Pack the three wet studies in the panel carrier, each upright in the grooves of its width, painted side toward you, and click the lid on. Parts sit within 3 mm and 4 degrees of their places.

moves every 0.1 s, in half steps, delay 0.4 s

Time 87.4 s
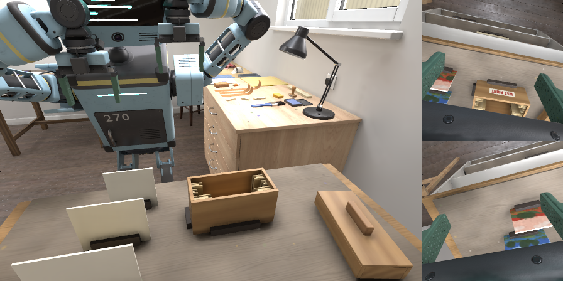C528 R420551396500600500599500517110e352530382 L477535423500600500599500517110e536501469

hold
B502503500
B507509500
B514518500
B519525500
B522529500
B522528500
B520525500
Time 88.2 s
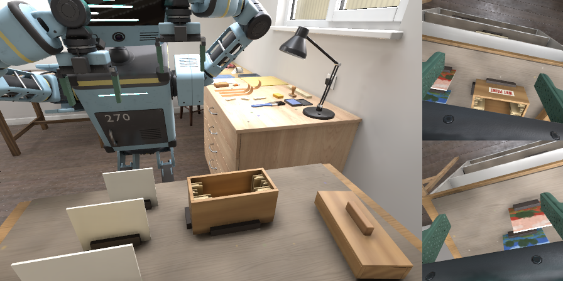C528 R422550395500600500599500517110e354530382 L479535422500600499599500517110e538501468

B515518500
B508510500
hold
hold
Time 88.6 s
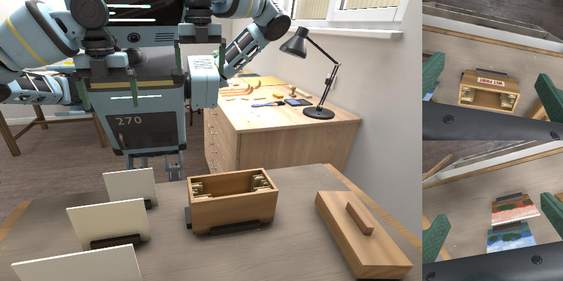C528 R437551388500600500599500517110e367530375 L494535415500600500599500517110e550501461

B500500500
B502502500
B503504500
B503505500
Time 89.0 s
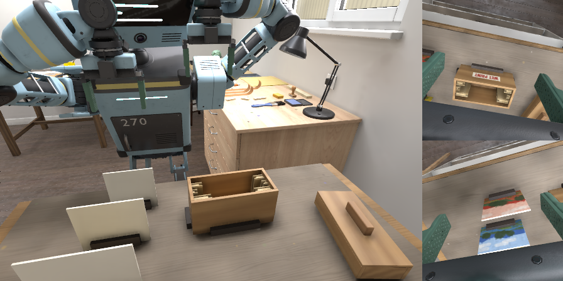C528 R440551385500600500599500517110e373530372 L498535412500600500599500517110e556501458

B504505500
B505506500
B505506500
B505507500
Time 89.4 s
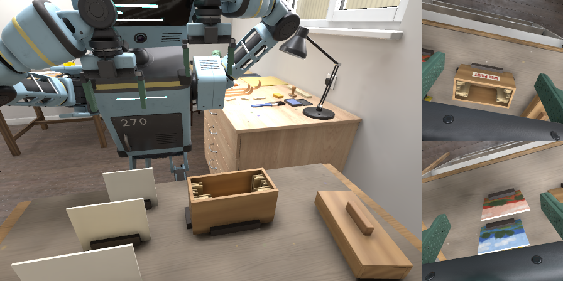C528 R442551385500600500599500517110e373530371 L499535412500600500599500517110e557501457

B505507500
B506508500
B506508500
B507508500
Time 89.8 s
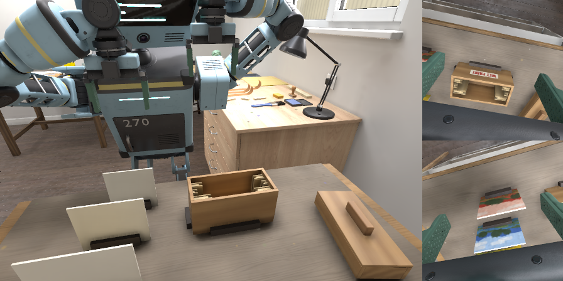C528 R444551383500600500599500517110e376530370 L501535410500600500599500517110e560501456

B507508500
B507508500
B506509500
B506509501
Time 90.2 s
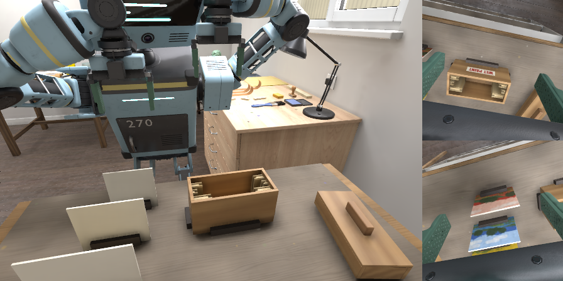C528 R448551381500600500599500517110e380530368 L505535408500600500599500517110e563501454

B506508501
B507508500
B506508499
B506508500
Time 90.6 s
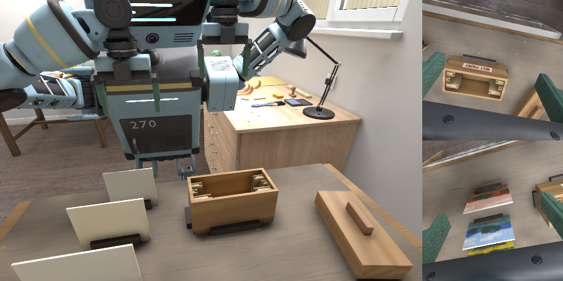C528 R453551379500600500599500517110e385530365 L510535406500600500599500517110e568501451

B505507500
B505506500
B505506500
B504505500
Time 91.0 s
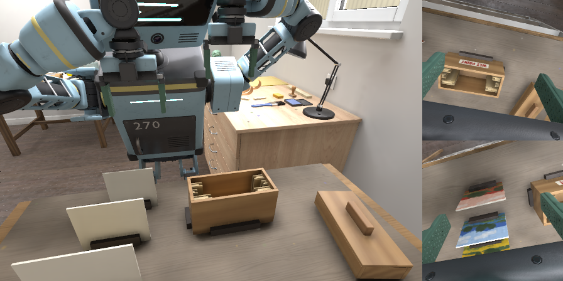C528 R456551377500600500599500517110e388530364 L513535404500600500599500517110e571501450

B504505500
B503504500
B502503500
B502502500
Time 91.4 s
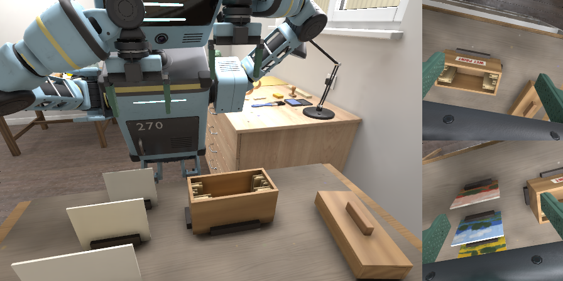C528 R459551375500600500599500517110e391530362 L516535402500600500599500517110e574501448

hold
B501501500
hold
hold
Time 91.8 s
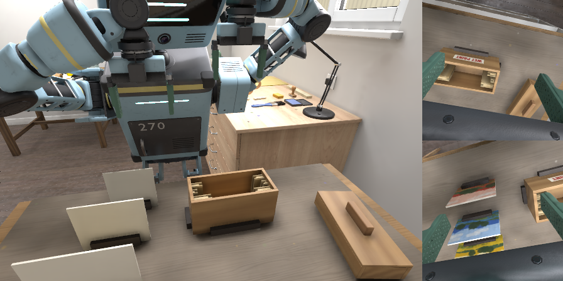C528 R461551374500600500599500517110e393530361 L518535402500600500599500517110e576501447

hold
B501501500
B501502500
hold
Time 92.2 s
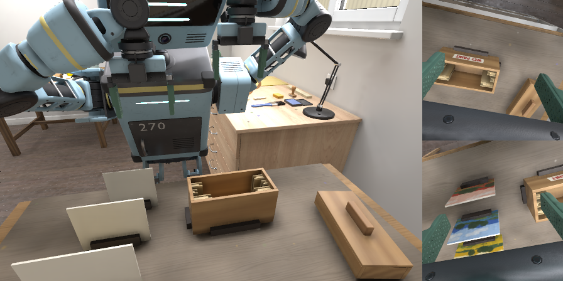C528 R461551374500600500599500517110e394530360 L518535401500600500599500517110e577501447

B501502500
B502502500
B502502500
B502503500
B502503500
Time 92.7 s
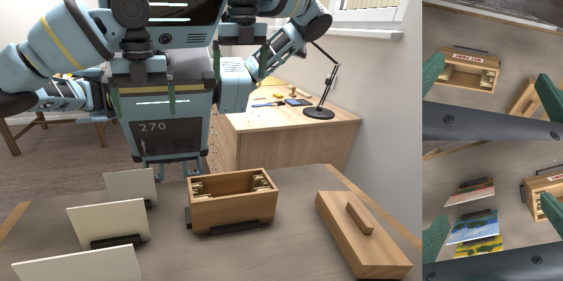C528 R462551374500600500599500517110e394530360 L519535401500600500599500517110e578501446

B503503500
B503503500
B503503500
B502504500
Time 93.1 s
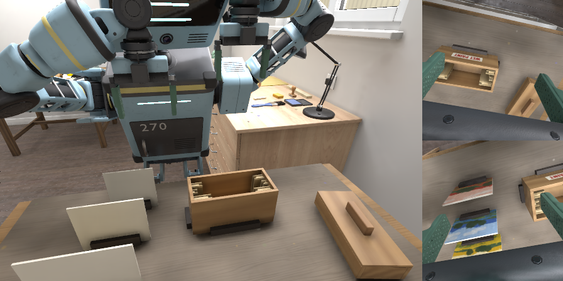C528 R463551373500600500599500517110e395530360 L520535400500600500599500517110e579501446

B503504500
B503504500
B503504500
B503504500
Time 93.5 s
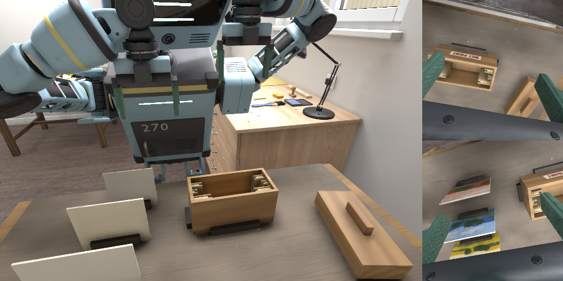C528 R464551372500600500599500517110e397530359 L522535399500600500599500517110e580501445

B503504500
B503504500
B500499501
hold
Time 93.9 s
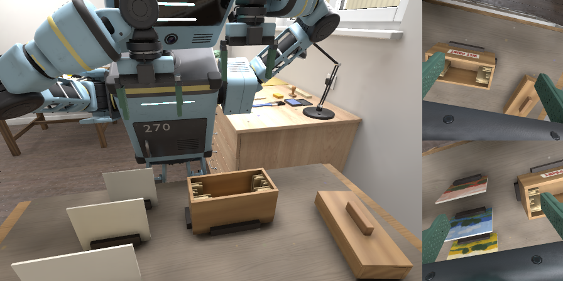C528 R466551372500600500599500517110e399530358 L524535399500600500599500517110e582501444

hold
hold
hold
hold
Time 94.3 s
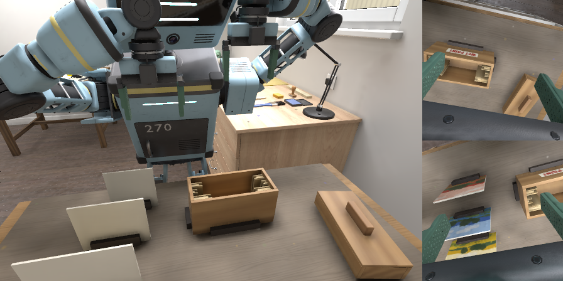C528 R467551371500600500599500517110e399530357 L525535398500600500599500517110e583501444

hold
hold
hold
hold
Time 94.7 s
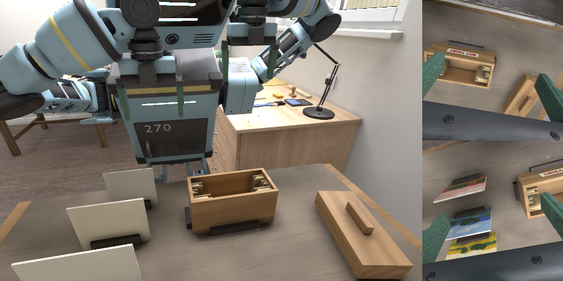C528 R467551371500600500599500517110e399530357 L524535398500600500599500517110e583501444

hold
hold
hold
hold
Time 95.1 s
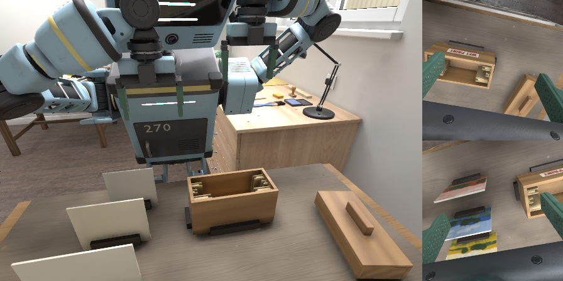C528 R467551371500600500599500517110e399530357 L524535398500600500599500517110e583501444

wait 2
B499498500
B497496500
B496495500
hold
B500502505
B498502518
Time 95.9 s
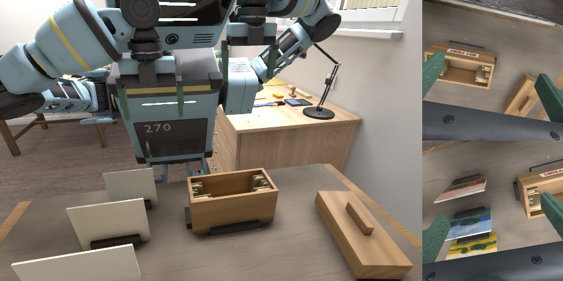C528 R467551371500600500599500517110e399530358 L524535398500600500599500517110e582501444

B492498536
B486495552
B482494560
B482494561
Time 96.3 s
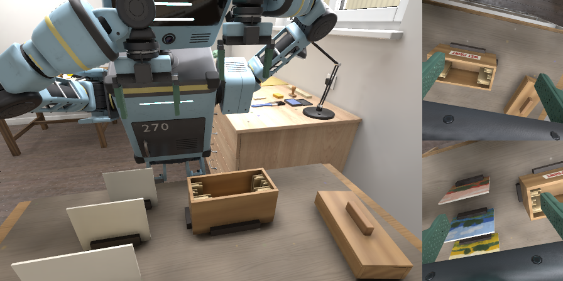C528 R466551372500600500598500518110e400530357 L523535400500600500598500518110e582501448

B485494554
B489496540
B494498521
hold
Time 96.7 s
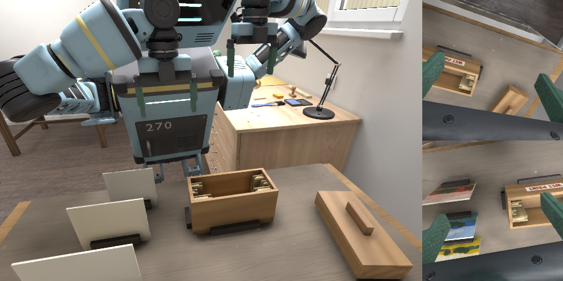C528 R476551379500600500595500531110e411530356 L528535414500600500595500531110e580501467

hold
hold
hold
hold
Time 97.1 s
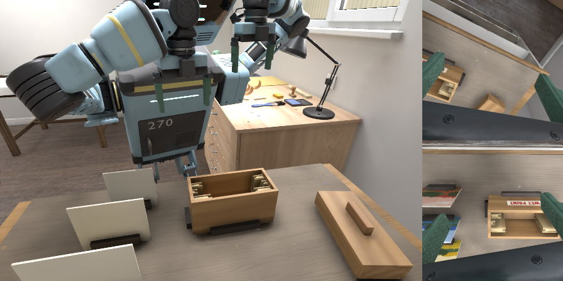C528 R483551387500600500591500542110e422530355 L531535428500600499591500542110e576501487

hold
hold
hold
R497502498500504500500
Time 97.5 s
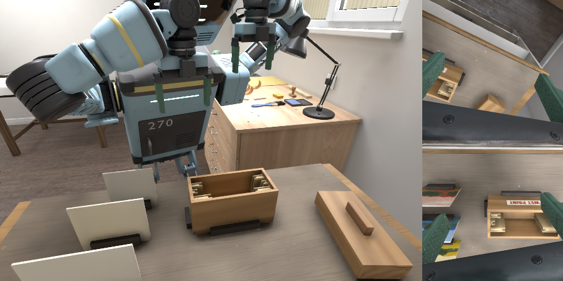C528 R483551386500600500591500542110e421530355 L531535427500600500591500542110e576501486

R492504497500510500494e483488500
R487506493500516500500e469476502
R483508490500522500491e459472502
R479512488500528500500e456474503
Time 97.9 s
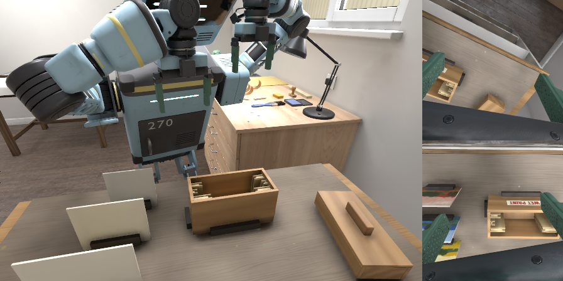C528 R483551386500600500591500542110e421530355 L531535427500600500591500542110e576501486

R476510485500532500494e449470505
R473512483500534500500e448472507
R470510483500536500494e448476507
R470512483500536500500e455486504
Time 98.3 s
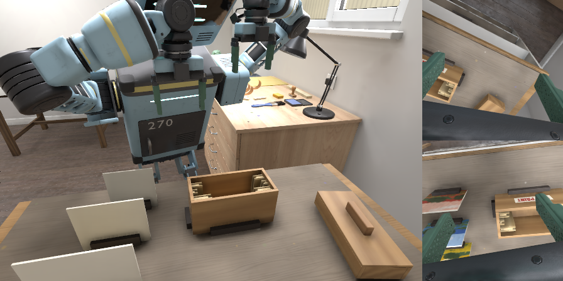C528 R480553384500600500597500526099e413525356 L531535427500600499591500542110e576500486

R470512483500534500494e460498501
R471514482500534500500e463502500
R472514480500534500494
R471514482500534500500
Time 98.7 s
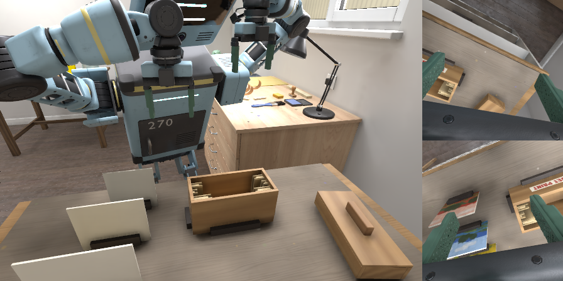C528 R474555381500600500600500503087e405521357 L531535427500600500591500542110e576500486

R471514482500536500495
R472514480500536500500
R474512481500534500494
R473512483500534500500
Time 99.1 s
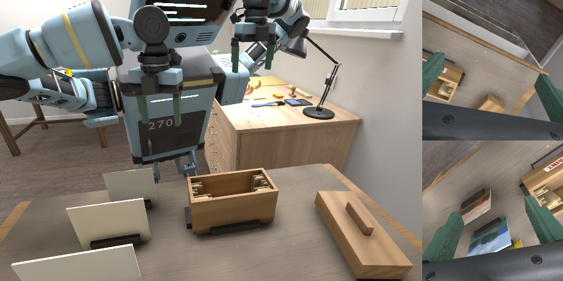C528 R468558377500600500598500478075e397521357 L531535427500600500591500542110e576501486

R471512482500534500494
R471514482500536500500
R473514483500536500494e465502507
R473514483500534500500e467502508
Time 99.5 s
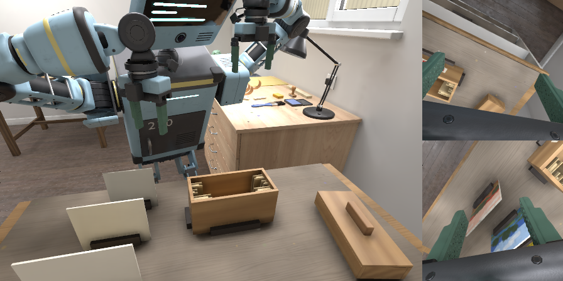C528 R462561373500600500588500453064e389523357 L531535427500600500591500542110e576501486

R475514484500534500494e471506506
R475516487500534500500e471506506
R475516487500534500495
R476520485500536500500
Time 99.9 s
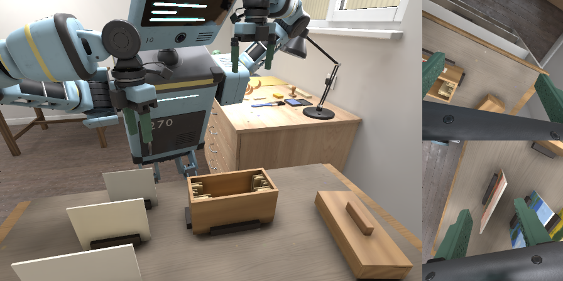C528 R456564369500600500573500432052e382524358 L531535427500600500591500542110e576501486

R479526485499536502494
R485528487499534502500
R491530491500534500496
R495528496500530500500
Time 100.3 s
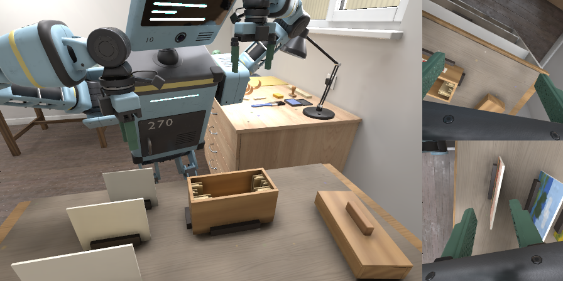C528 R450568365501600500550500413041e374526359 L531535427500600500591500542110e576500486

R497524498500522500500
R500516497500514500500
R500510500500508500500
R500504500500504500500
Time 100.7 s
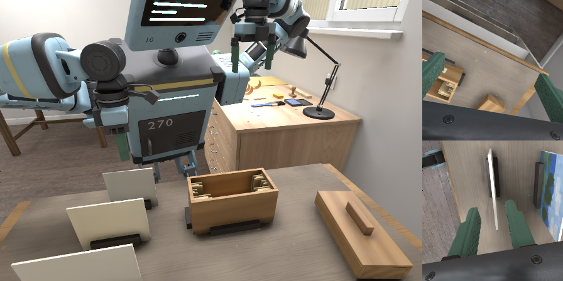C528 R448573363500600500529500404031e372528359 L531535427500600500591500542110e576500486

hold
R500500500
hold
R500502500500500500497
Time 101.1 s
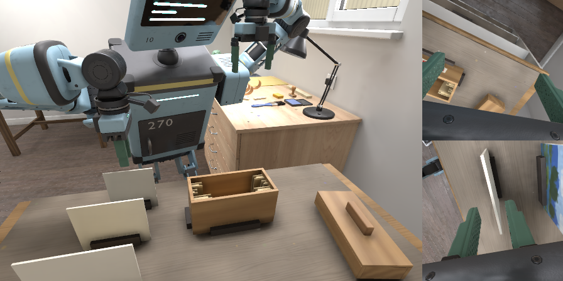C528 R448577363500600500520500402031e371529359 L531535427500600500591500542110e576500486

R500508500
R500516503500500500494
R500528503e497508498
R500540500500500500495e497510498
R500542497
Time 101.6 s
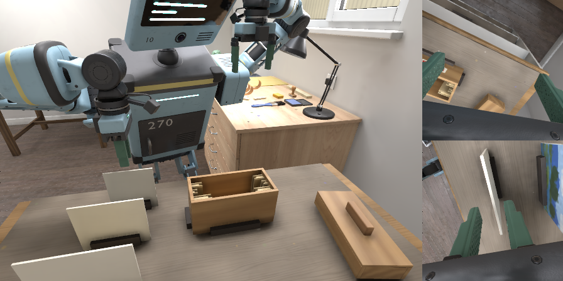C528 R448577363500600500520500402028e371530359 L531535427500600500591500542110e576500486

R500538497
R500528500
R499518502
hold
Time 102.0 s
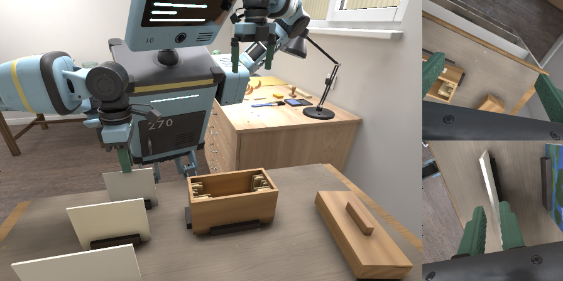C528 R448585363500600500520500402017e371532358 L531535427500600500591500542110e576501486

R500502500
hold
hold
R500500500500500500483
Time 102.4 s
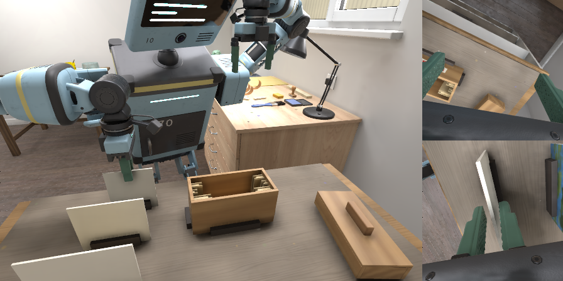C528 R447589363500600500520500402017e371534357 L531535427500600500591500542110e576501486

hold
hold
hold
hold
hold
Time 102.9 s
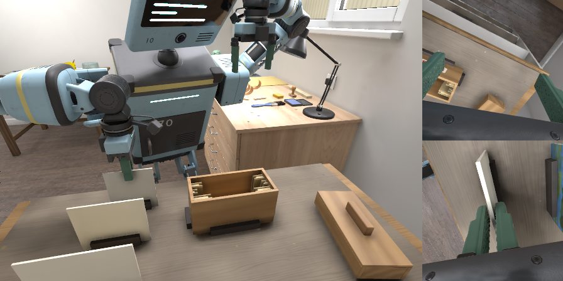C528 R447589363500600500520500402004e371534357 L531535427500600500591500542110e576501486

R500490500
R497480500
R497466500
R500456500
R507442500
R514430498e517464507
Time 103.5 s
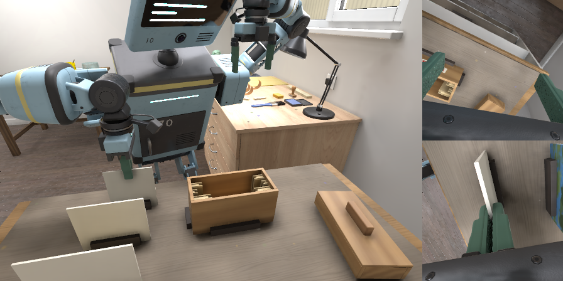C528 R447588363500600500520500402003e371534357 L531535427500600500591500542110e576501486

R520426497e523462506
R522426496e528462506
R529432494e534464505
R537440493
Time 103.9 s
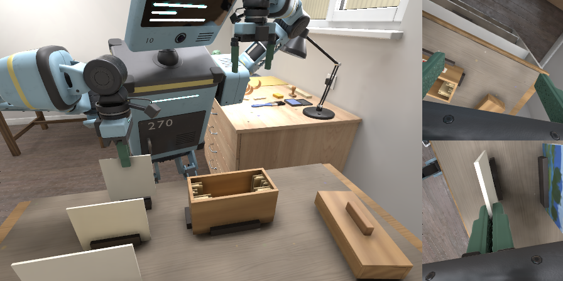C528 R448577363500600500520500402003e371531359 L531535427500600500591500542110e576501486

R550460492
R563476491
R573488488
R574494487
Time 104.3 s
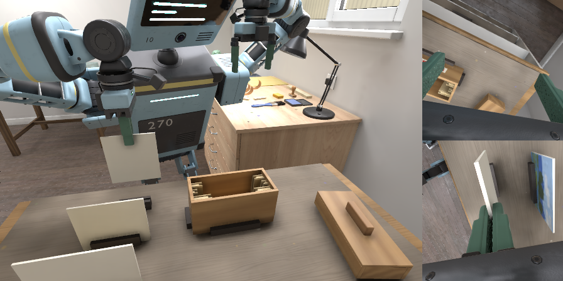C528 R455561362500600500520500402003e379521360 L531535427500600500591500542110e576501486

R572498486
R571502487e568492502
R573502488e568492505
R573500491e571496507
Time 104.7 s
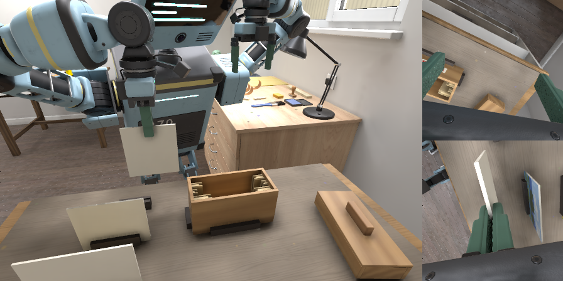C528 R469557360500600500520500402003e394518359 L531535427500600500591500542110e576501486

R574500490e573500508
R574502487e573504511
R575500485e575504515
R574502487e578508519
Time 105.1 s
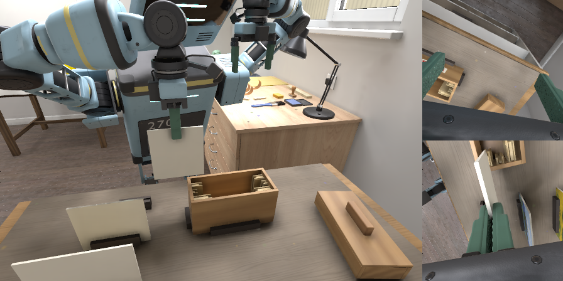C528 R485557357500600500520500402003e409516359 L531535427500600500591500542110e576501486

R575504488e577510524
R571510487
R553516492
R532524493
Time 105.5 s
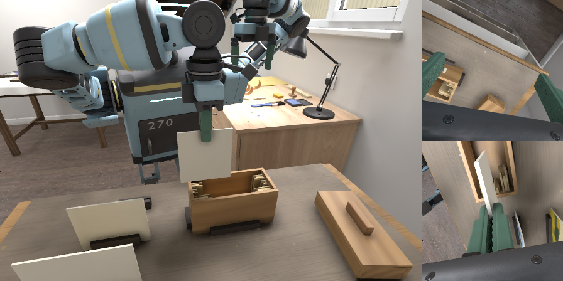C528 R501557354500600500520500402003e426518363 L531535427500600500591500542110e576500486

R515522496
R504516498
R499510502
hold
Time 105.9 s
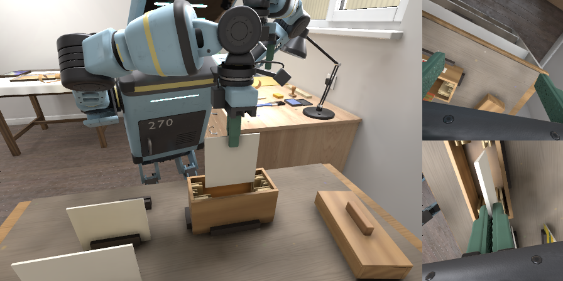C528 R512560353500600500520500402003e437520366 L532535427500600500591500542110e576500486

R500500500
hold
hold
R503500500
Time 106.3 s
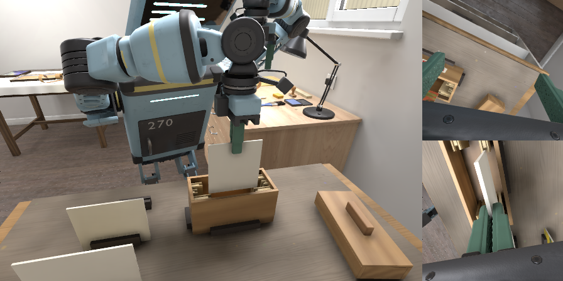C528 R513563352500600500520500402003e439522366 L531535427500600500591500542110e576500486

R504502498
R504506498
R501508498
R500508500
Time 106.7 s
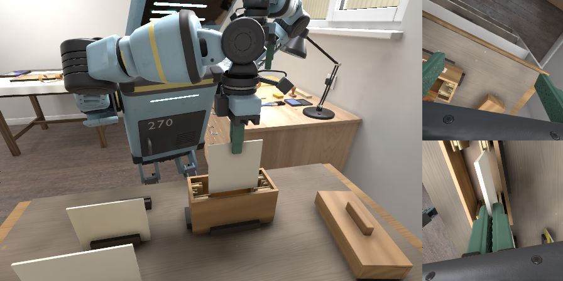C528 R513563352500600500520500402003e439522366 L531535427500600500591500542110e576501486

R499508502
R500508500
R501510498
R501512498
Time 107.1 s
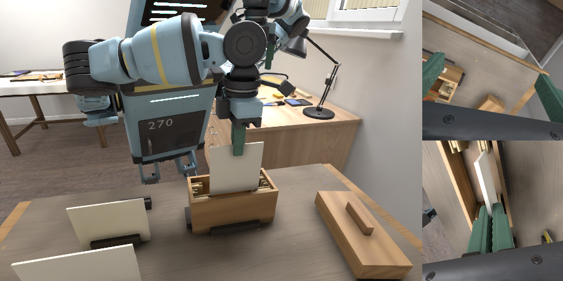C528 R514565352500600500520500402003e439523366 L531535427500600500591500542110e576501486

R500514500
R500514500
R500514500
R500512500
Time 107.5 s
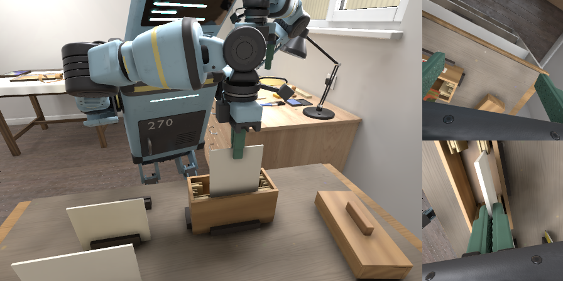C528 R514567352500600500520500402003e439524365 L531535427500600500591500542110e576500486

R500510500
hold
hold
hold
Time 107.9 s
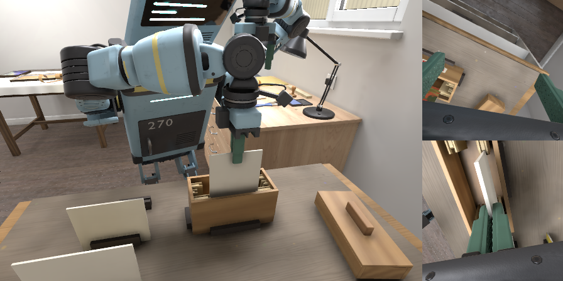C528 R514570352500600500520500402003e438525364 L531535427500600500591500542110e576501486

R501502498
R501506498
R500514500
R500518500
R500522500
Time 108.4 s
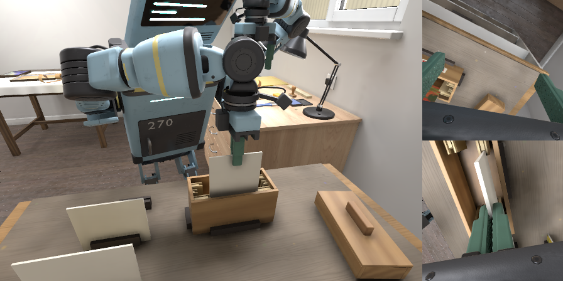C528 R514570352500600500520500402003e438525364 L531535427500600500591500542110e576500486

R500524500
R500528500
R500528500
R500526500
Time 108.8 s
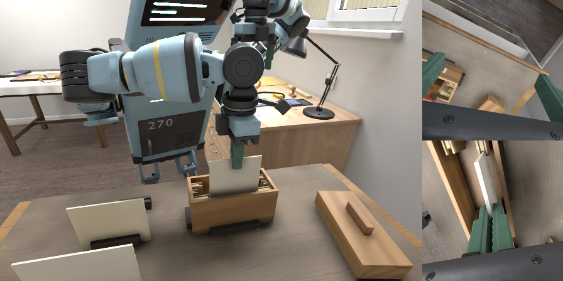C528 R514573352500600500520500402003e438526363 L531535427500600500591500542110e576501486

R500524500
R500524500
R500524500
R500522500
